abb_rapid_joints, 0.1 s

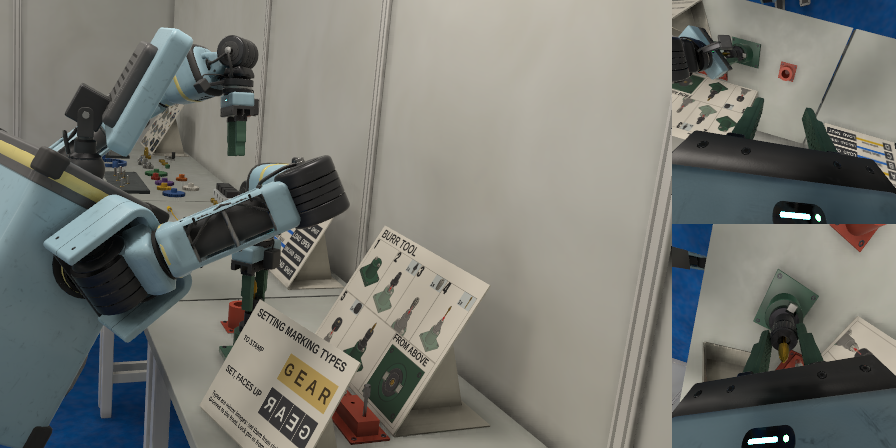R joints -27 146 65 119 113 -74 140, 419 -134 127, 0 0 -100, 90 43 0, 35. L joints 151 17 -79 65 -60 114 -138, 499 88 392, -5 -16 -99, 31 94 -16, 55. Torso joints 376. Camera -438 -1363 634, 63 74 -22, 77 -63 9
T_ROB_R: MoveAbsJ [-26.8,146.1,65.4,118.9,113.1,-74.0,140.3], vmax, fine, tool0;
T_ROB_R: g_MoveTo 35.3;
T_ROB_L: MoveAbsJ [151.1,17.5,-78.9,65.4,-60.1,113.6,-137.7], vmax, fine, tool0;
T_ROB_L: g_MoveTo 54.9;
Set_torso [376.0];

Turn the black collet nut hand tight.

T_ROB_R: g_MoveTo 50.3;
